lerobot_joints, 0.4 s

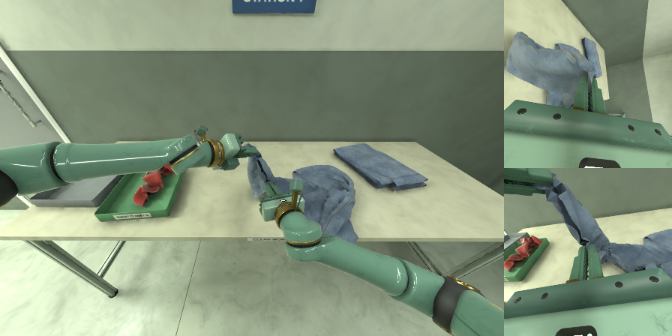R joints 44 30 -65 120 -2 -75 -91, 541 -54 1024, 95 26 -17, 26 -97 0, 4. L joints 100 36 -100 105 -149 25 106, 589 1 1123, 60 -72 -34, -26 -59 77, 3. Torso joints 344. Base. Head 0 37. Camera 151 0 1394, 80 0 -60, 0 -100 0
{"right_j1.pos": 44.0, "right_j2.pos": 29.8, "right_j3.pos": -64.9, "right_j4.pos": 119.8, "right_j5.pos": -1.6, "right_j6.pos": -74.8, "right_j7.pos": -91.3, "right_grip.pos": 4, "left_j1.pos": 100.0, "left_j2.pos": 36.4, "left_j3.pos": -99.5, "left_j4.pos": 104.8, "left_j5.pos": -148.7, "left_j6.pos": 24.7, "left_j7.pos": 106.0, "left_grip.pos": 3, "t1.pos": 344.0, "forward.pos": 0.0, "left.pos": 0.0, "turn_left.pos": 0.0, "pan.pos": 0.1, "tilt.pos": 37.2}

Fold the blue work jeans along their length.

{"right_j1.pos": 44.5, "right_j2.pos": 30.1, "right_j3.pos": -65.3, "right_j4.pos": 119.8, "right_j5.pos": -1.1, "right_j6.pos": -74.6, "right_j7.pos": -92.1, "right_grip.pos": 6, "left_j1.pos": 99.9, "left_j2.pos": 37.0, "left_j3.pos": -99.4, "left_j4.pos": 105.1, "left_j5.pos": -148.8, "left_j6.pos": 24.6, "left_j7.pos": 105.9, "left_grip.pos": 2, "t1.pos": 344.0, "forward.pos": -0.1, "left.pos": -0.1, "turn_left.pos": 0.0, "pan.pos": 0.0, "tilt.pos": 37.3}
